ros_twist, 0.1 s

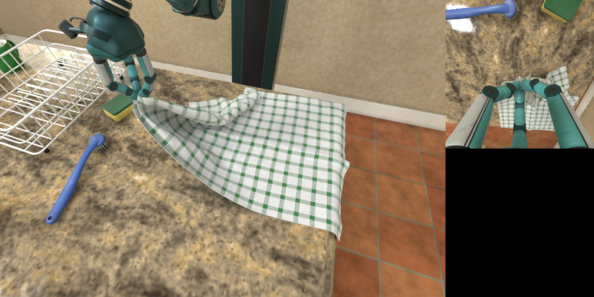R 686 -65 195, 0 0 -100, -91 41 0, 2, tips 0 -6 152, 10 6 151, -8 5 152. Camera 988 247 498, -57 -24 -79, -34 94 -4

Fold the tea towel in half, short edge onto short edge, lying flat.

twist: {linear: {x: 0.017, y: -0.044, z: -0.082}, angular: {x: 0.00, y: 0.00, z: -0.08}}
gripper: {position: 0.036}
thumb: {thumb_x: 0.000, thumb_y: 0.000, thumb_z: 0.000}
index: {index_x: 0.000, index_y: 0.000, index_z: 0.000}
middle: {middle_x: 0.000, middle_y: 0.000, middle_z: 0.000}
